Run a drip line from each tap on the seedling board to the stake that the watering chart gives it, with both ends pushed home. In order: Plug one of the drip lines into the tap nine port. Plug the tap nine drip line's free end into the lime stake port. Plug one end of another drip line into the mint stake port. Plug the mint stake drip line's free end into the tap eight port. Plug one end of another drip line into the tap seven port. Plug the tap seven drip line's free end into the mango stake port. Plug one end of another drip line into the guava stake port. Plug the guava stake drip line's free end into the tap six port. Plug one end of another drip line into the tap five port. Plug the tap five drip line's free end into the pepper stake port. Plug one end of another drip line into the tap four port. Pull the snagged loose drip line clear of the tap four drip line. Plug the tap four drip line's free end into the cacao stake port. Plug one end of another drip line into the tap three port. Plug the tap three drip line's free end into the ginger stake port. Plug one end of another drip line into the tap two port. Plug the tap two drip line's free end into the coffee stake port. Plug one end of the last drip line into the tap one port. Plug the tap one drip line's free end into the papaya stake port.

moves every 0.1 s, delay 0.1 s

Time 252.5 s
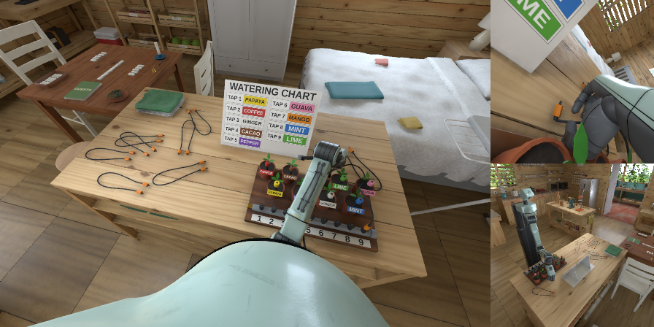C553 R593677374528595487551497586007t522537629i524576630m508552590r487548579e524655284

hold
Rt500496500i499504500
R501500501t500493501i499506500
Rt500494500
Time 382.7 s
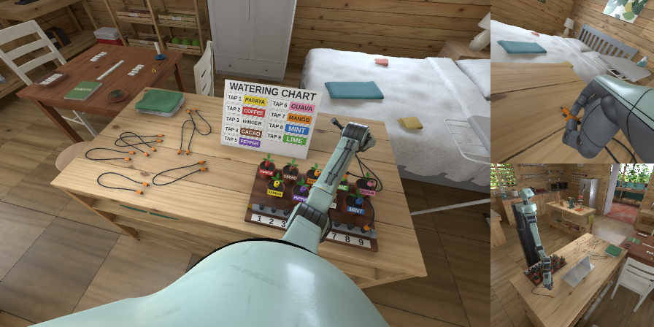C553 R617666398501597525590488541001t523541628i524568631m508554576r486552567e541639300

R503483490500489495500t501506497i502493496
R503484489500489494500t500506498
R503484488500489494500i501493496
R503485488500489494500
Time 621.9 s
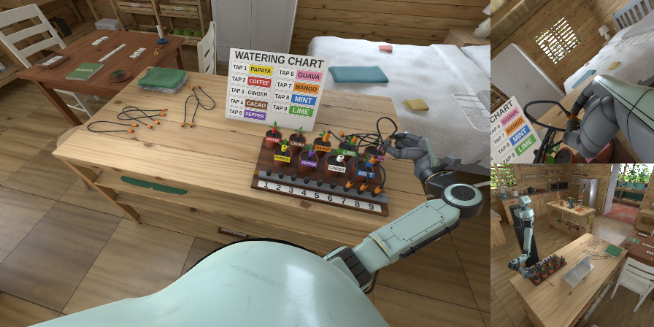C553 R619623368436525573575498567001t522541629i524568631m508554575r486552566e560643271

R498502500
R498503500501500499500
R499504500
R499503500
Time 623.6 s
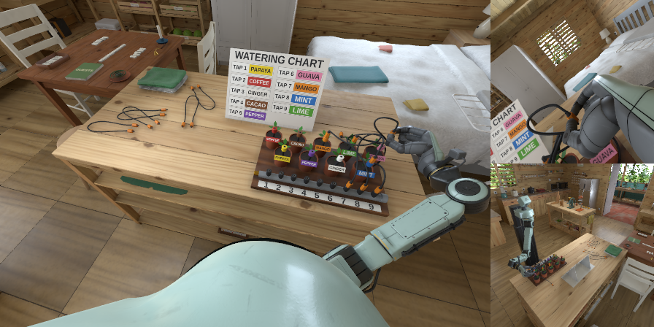C553 R619615369437526573575496566001t522541629i524568631m508554575r486552566e562641272

R508470509497503499500
R510471509497503499500
R511472510497503499500
R510471511497503499500
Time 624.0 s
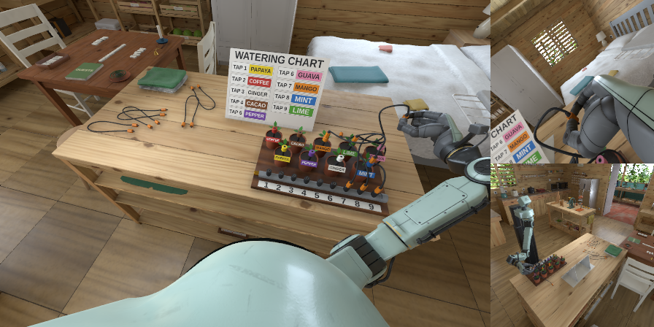C553 R623602373441530575578498563001t522541628i524568631m508554575r486552567e567634277

R509471511497503499500
R509472512498503499500
R510473514498503498500
R510473516498503498500
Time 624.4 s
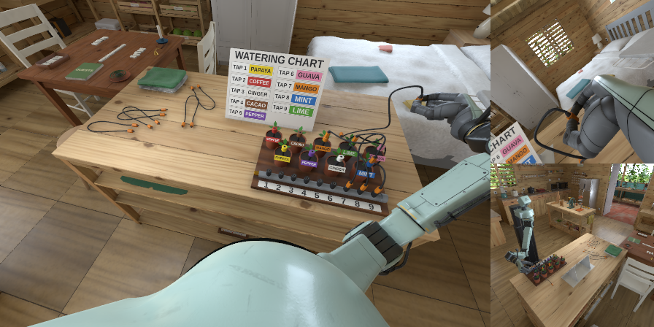C553 R628590378444534576580499560001t522541628i524568631m508554575r486552567e573624282

R510473516498504499500t502512494i502488493
R510473516499504499500t502514493i503485492m500500501
R510473517499503499500t503517492i504484490
R510475517498503499500t503519491i504482489
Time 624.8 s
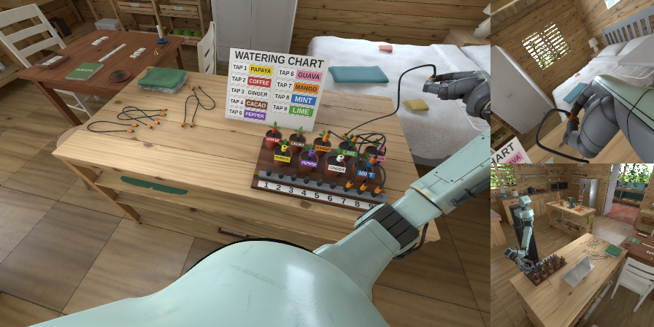C553 R632578385448537577583499556000t522541628i524568631m508554575r486552567e578613288

R510476517498504499500t503521489i504480487
R511477518499504499500t504523488i505478486
R512478520499504498500
R514481522499504499500
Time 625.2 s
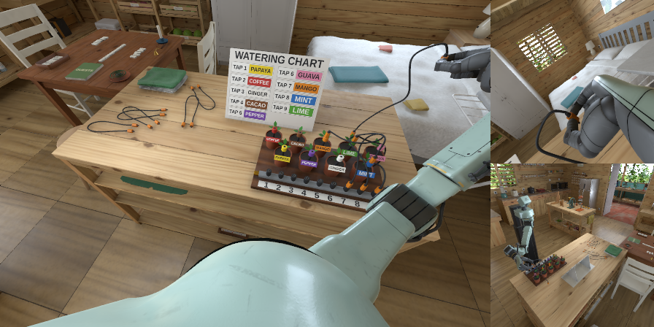C553 R637567393452539578585500552000t521542628i525567631m508554576r486552567e581600294

R515485522499505499500
R513491520499505499500
R511494518499504499500
R509497513500503499500
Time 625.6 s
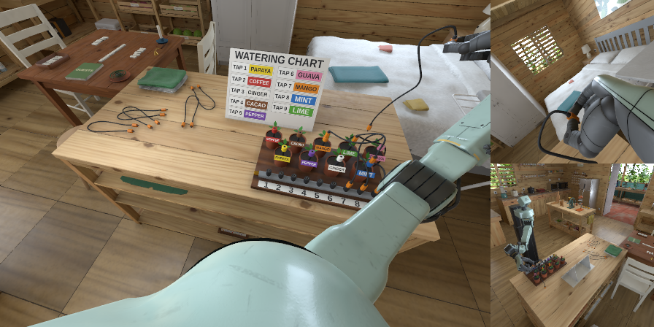C553 R644561402457541580588500548000t521542628i525567631m508554576r486552567e582587299

R507498509500503499500
R504500505
Rt505520489i504480487
Rt504516492i503483490m500500499r500500499
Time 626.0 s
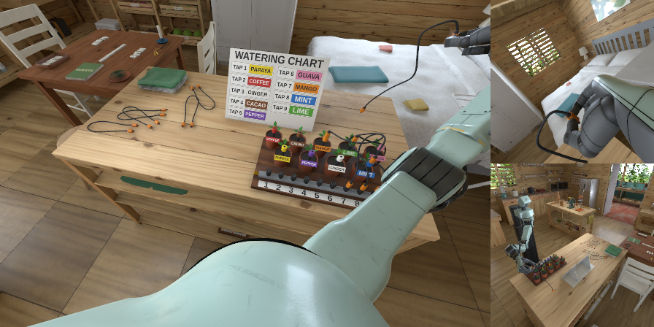C553 R647560407460542581589499545000t521542628i525567631m508554576r486552567e582581301

Rt504512495i503487493m500501498
Rt503510496i501489494m500500499
hold
hold
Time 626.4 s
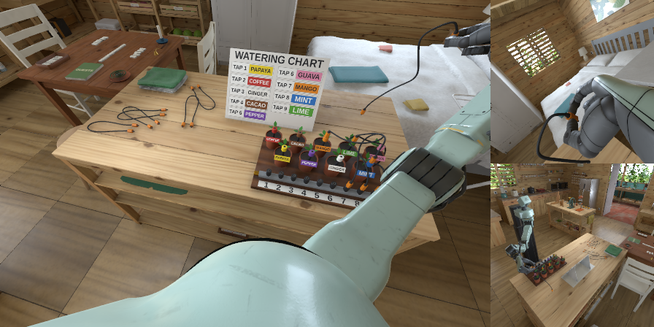C553 R647560407460542581590499545000t521542628i529567631m508555574r486552566e582582301

hold
hold
hold
hold
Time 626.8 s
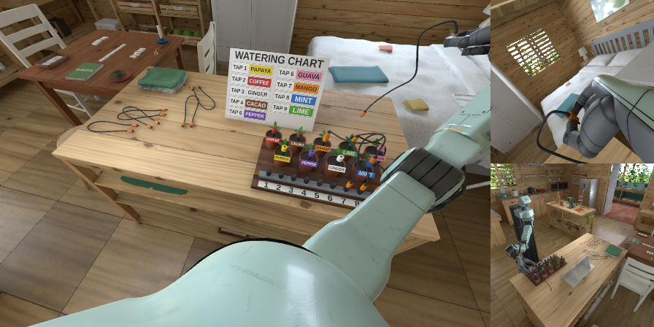C553 R647560407460542581590499545001t522541629i524567631m508554575r486552566e582582301

hold
hold
hold
hold
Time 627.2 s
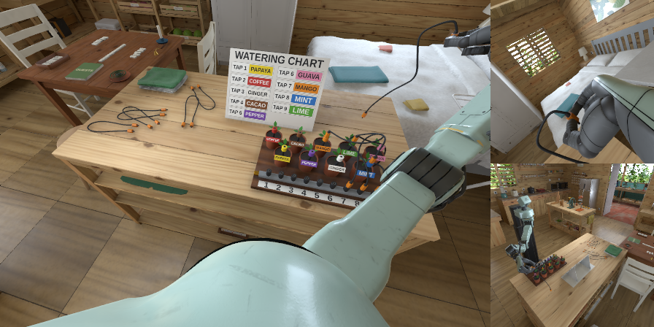C553 R647560407460542581590499545001t522541629i524567631m508554575r486552566e582582301

hold
hold
hold
hold
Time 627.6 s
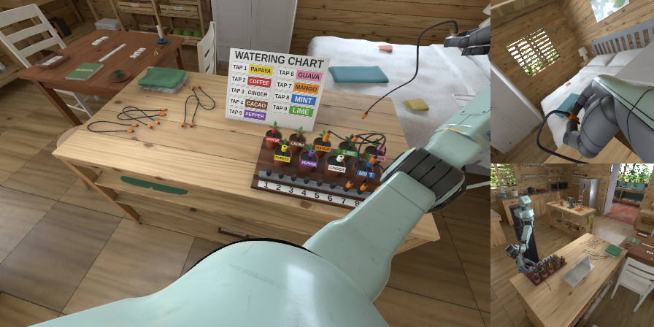C553 R647560407460542581590499545001t522541629i524567631m508554575r486552566e582582301

hold
hold
hold
hold
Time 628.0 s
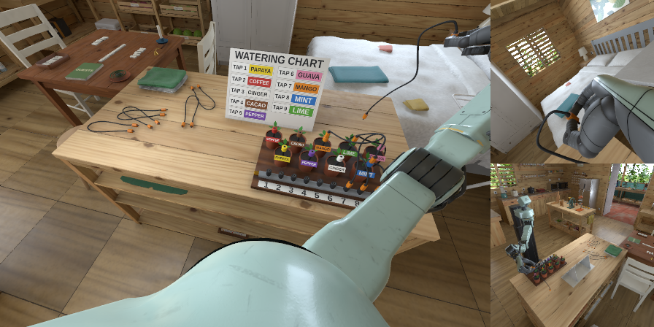C553 R647560407460542581590499545001t522541629i524567631m508554575r486552566e582582301

hold
hold
hold
hold
R499503500500500501500t503511495m500500501r500500501
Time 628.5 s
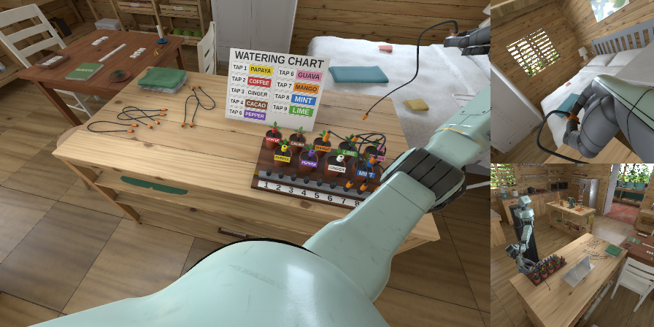C553 R647560407460542581590499545001t522541629i524567631m508554575r486552566e582582301

R499508500
R498513501
R498517501501500500500
R498523500501500501500
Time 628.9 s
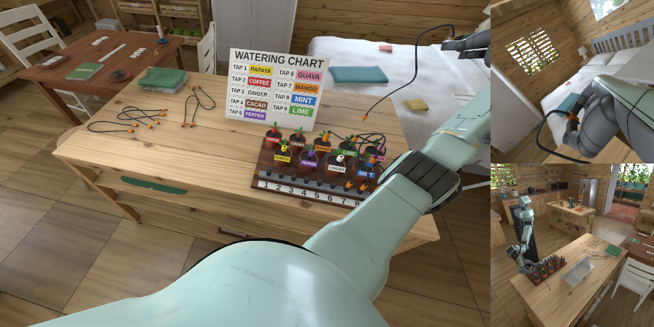C553 R647563407460542581590500544001t522541629i524567631m508554576r486552567e581585301

R498526499501500501500
R500528496501499501500
R503528494502499501500
R506526491502499501500
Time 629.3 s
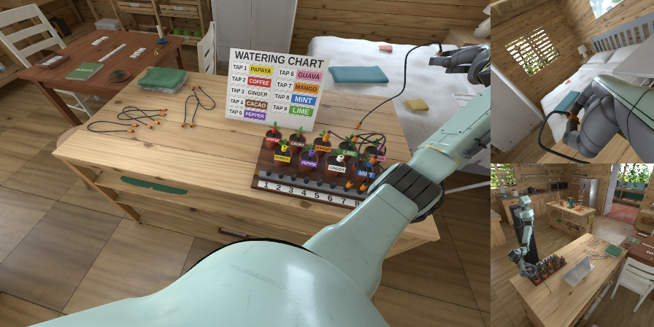C553 R646574406459540582589500545001t522541629i524567631m508554576r486552567e580594300

R507525489502499501500
R509525488501499501500
R510525488501499501500
R508524488502499501500t503513494i502488493
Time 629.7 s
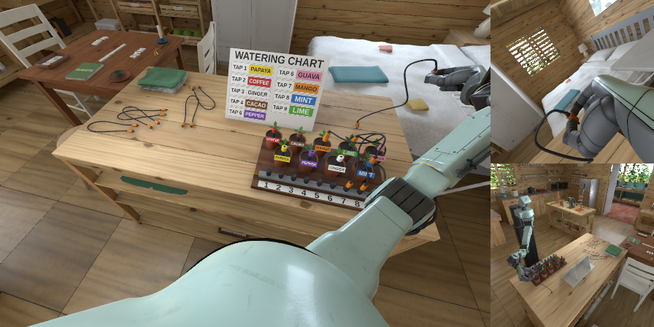C553 R649586402457538582589500546001t522541629i524567631m508554576r486552567e580600295

R507523486502499501500t503511495i502489494
R506523485502498501500
R505522485502498501500
R504522484502498501500
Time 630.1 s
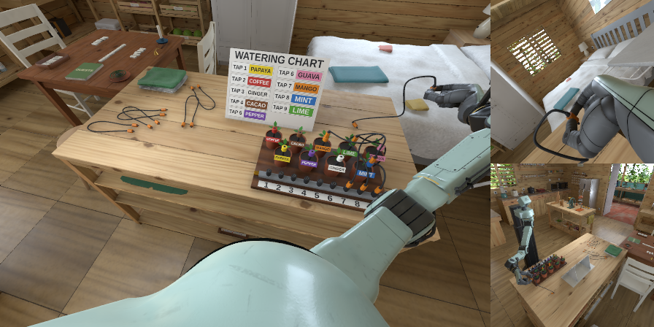C553 R652596396455535582588500548001t523541629i524567631m508554576r486552567e581605291

R503523484502498502500
R502523484
R501523483502498501500
R499521482502497501500
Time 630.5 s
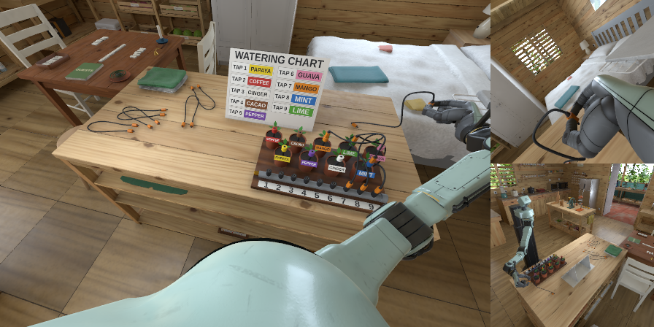C553 R654606389453532582587500550001t523541629i524567631m508554576r486552567e580611286

R497521480502497502500
R492518480502497501500
R487516480502497501500
R485514481502496502500t502513494i502488493
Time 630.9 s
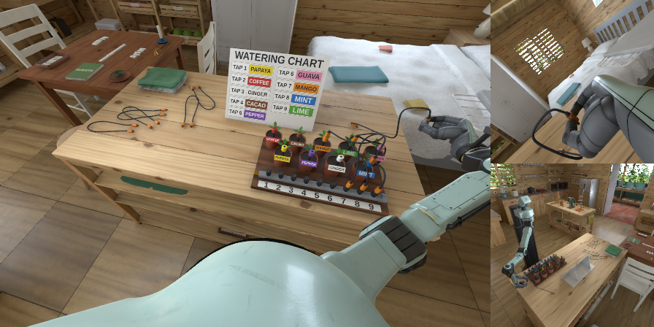C553 R652615381449528581585500553001t523541629i524567631m508554576r486552567e579618280

R482512483502495502500t503515493i503486492
R480510484502495501500t503517492i503484490
R478507484502496501500t503519490i504482488
R477505485502496501500t504521489i503480487
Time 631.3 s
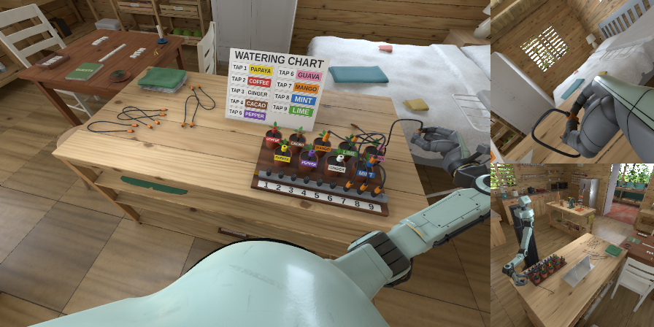C553 R644621373444525579581500558000t523542629i526567631m508554576r486552567e574628275

R476503487501496501500t504523488i503478485
R475500489501495501500
R474499491501495501500
R474499495501496501500
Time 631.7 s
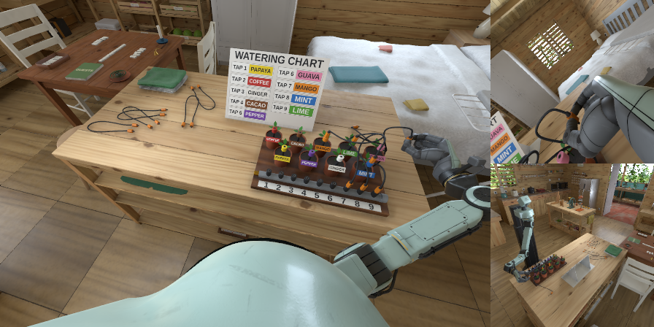C553 R633622367440523576578500562000t522542628i525567631m508554576r486552567e567637271

R474500499500497501500
R477500504500497500500t504521489i504480487
R481501508i505479486
R487501508
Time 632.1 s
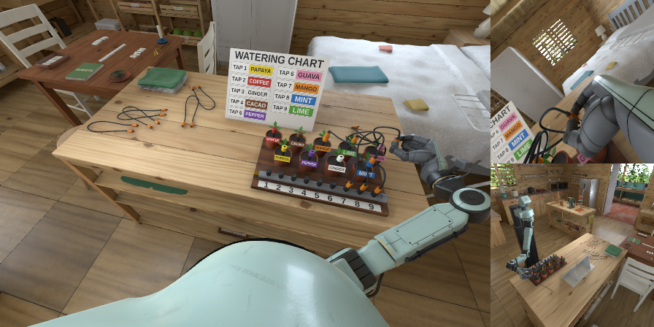C553 R622622366436523574576500565000t522542628i525567631m508554576r486552567e561642270

R492500506t504516492i503483490m500500499r500500499
R496500503t504512494i503487492m500501498r500501498
Rt503510496i502489494m500500499r500500499
hold
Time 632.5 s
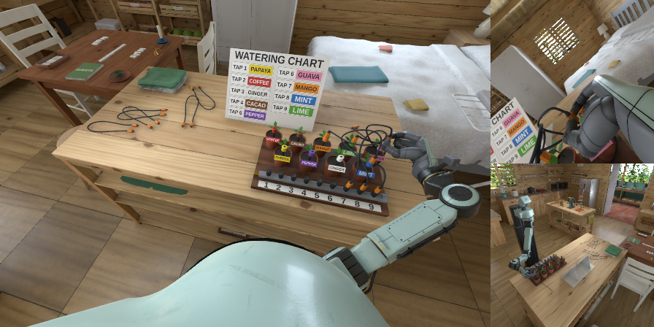C553 R618622368436522573575500566000t523542628i526567631m508555575r486553566e559644271

Rr500499501
hold
hold
R500500500501500501500
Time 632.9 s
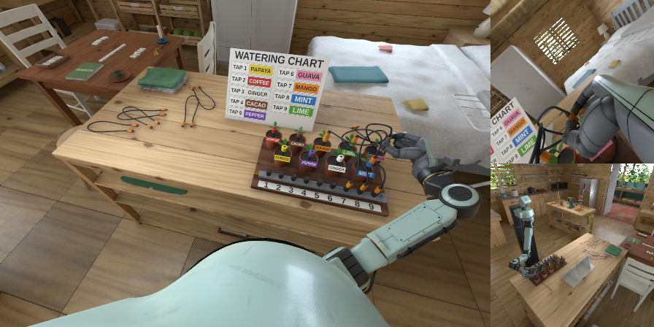C553 R618622368436522573575500566001t523541629i524567631m508554575r486552567e559644271

R500501500502500501500
R500502499502500500500
R499503499503500500500
R499503500503500501500
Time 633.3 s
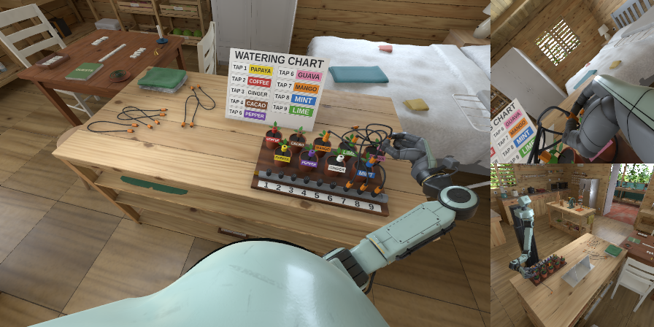C553 R618623368436520574575498566001t523541629i524567631m508554575r486552567e559644270

R499503500503500501500
R500502500
R500502500501500500500
hold
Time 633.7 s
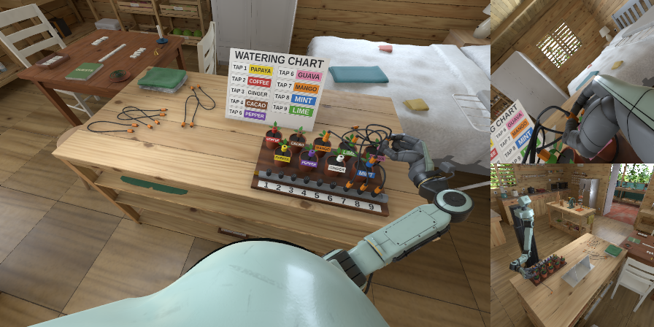C553 R618624368435517574575497566001t523541629i524567631m508554575r486552567e557645270

R499502500
hold
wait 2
R500500500
R501501500t501509496i502490495m500500501
